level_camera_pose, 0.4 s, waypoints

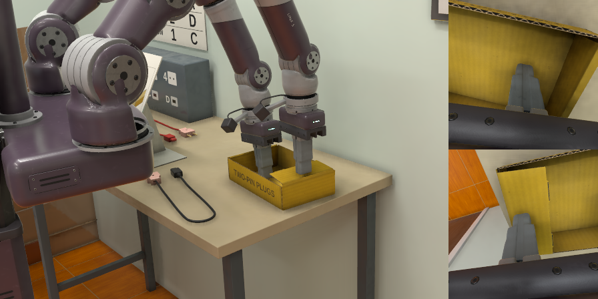R 129 501 1258, 1 100 -2, -50 2 87, 0. L 56 560 1383, 7 99 -12, -50 14 86, 0. Base. Camera 1374, -2 34 94, 100 7 0
R532625565501600498450502587000 L514640596507599488450514586000 B500500500

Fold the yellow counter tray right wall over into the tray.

R532626566500600498450502587000 L514643596507599488450514586000 B501499500
